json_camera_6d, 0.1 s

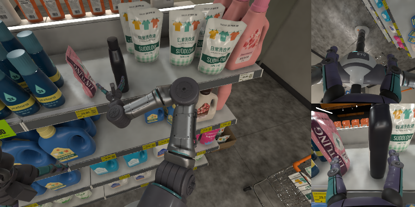R -175 -83 606, -33 -74 59, 94 -26 21, 83, tips 0 -50 96, 8 49 97, -8 50 97. L -209 165 288, 0 63 78, 47 -69 55, 83, tips 0 50 96, 8 -49 97, -8 -49 97. Camera 977, 0 -63 -78
{"right": {"position": [-0.175, -0.083, 0.606], "rotation": [0.000, -0.625, -0.780, 0.944, -0.257, 0.206], "gripper": 0.083, "thumb": [0.000, -0.050, 0.096], "index": [0.008, 0.049, 0.097], "middle": [-0.008, 0.050, 0.097]}, "left": {"position": [-0.209, 0.165, 0.288], "rotation": [-0.881, -0.367, 0.297, 0.473, -0.686, 0.553], "gripper": 0.083, "thumb": [0.000, 0.050, 0.096], "index": [0.008, -0.049, 0.097], "middle": [-0.008, -0.049, 0.097]}}

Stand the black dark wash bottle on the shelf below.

{"right": {"position": [-0.156, -0.090, 0.610], "rotation": [0.000, -0.625, -0.781, 0.945, -0.255, 0.205], "gripper": 0.083, "thumb": [0.000, -0.049, 0.096], "index": [0.008, 0.049, 0.097], "middle": [-0.008, 0.050, 0.097]}, "left": {"position": [-0.209, 0.164, 0.288], "rotation": [-0.881, -0.368, 0.297, 0.473, -0.686, 0.554], "gripper": 0.083, "thumb": [0.000, 0.050, 0.096], "index": [0.008, -0.049, 0.097], "middle": [-0.008, -0.049, 0.097]}}
